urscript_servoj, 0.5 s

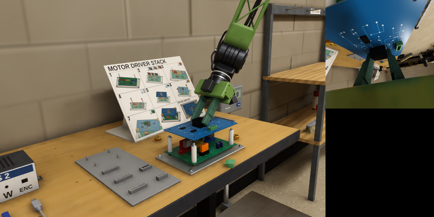R joints 3 46 111 -97 -37 37, 876 103 901, 28 58 -76, -90 43 0, 33. Torso joints 662. Base. Camera 649 840 1157, 41 -88 -26, -91 -41 -5
servoj([0.0497, 0.7989, 1.9386, -1.6939, -0.6437, 0.6500])
rq_move(173)
set_torso([0.662])
set_base([0.000, 0.000, 0.0000])

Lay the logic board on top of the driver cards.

servoj([0.0501, 0.8050, 1.9373, -1.6904, -0.6455, 0.6393])
rq_move(255)
